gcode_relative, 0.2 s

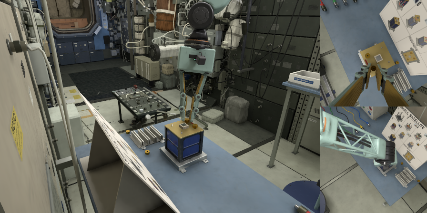R 829 -303 974, 20 12 -97, 83 -55 10, 16. Camera 1262 250 1327, -45 -79 -42, -87 50 -1

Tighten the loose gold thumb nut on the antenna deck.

G91 G1 X-0.3 Y-0.3 Z-0.9 A3.3 B2.6 C-17.3 S12.7
